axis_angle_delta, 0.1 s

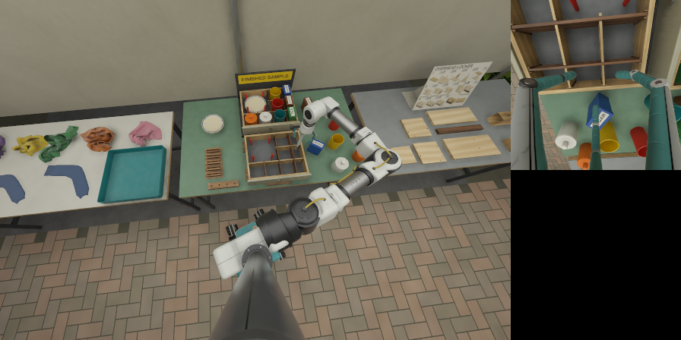R 413 -522 143, 1 -1 -100, 58 -81 1, 89, tips 0 -51 199, 44 25 199, -45 26 199. Base. Camera 44 -36 1082, 32 -15 -93, -44 -90 0

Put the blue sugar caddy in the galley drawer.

position: -1.8 -6.8 -0.1; rotation: 0.01 0.07 -1.00 0.4; gripper: 9.0; thumb: 0.0 0.0 0.0; index: 0.0 0.0 0.0; middle: 0.0 0.0 0.0
base: 0.0 0.0 0.0
